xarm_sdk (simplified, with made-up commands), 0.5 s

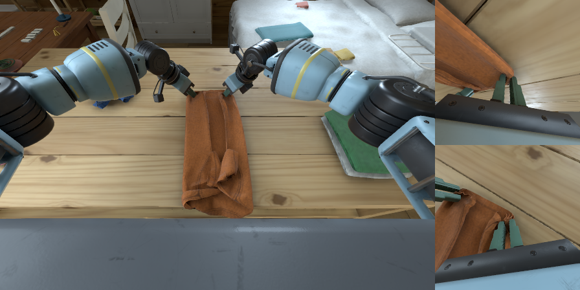R 703 -42 839, 36 35 -87, 71 -71 0, 11. L 698 102 839, 35 -36 -86, 71 71 0, 11. Base. Head 0 58. Camera 191 0 1269, 53 0 -85, 0 -100 0
right.set_servo_cartesian([703.4, -41.9, 839.0, 179.8, -30.0, 45.2])
right.set_gripper_position(82)
left.set_servo_cartesian([698.0, 102.2, 839.1, -179.9, 30.2, 135.1])
left.set_gripper_position(88)
base.move(0.0, 0.0, 0.0)
head.move(0.1, 58.0)

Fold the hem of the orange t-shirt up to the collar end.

right.set_servo_cartesian([698.8, -35.5, 834.9, 179.9, -29.9, 45.2])
right.set_gripper_position(60)
left.set_servo_cartesian([693.3, 95.7, 834.9, -179.9, 29.7, 135.2])
left.set_gripper_position(50)
base.move(-0.1, 0.0, 0.0)
head.move(0.1, 57.9)
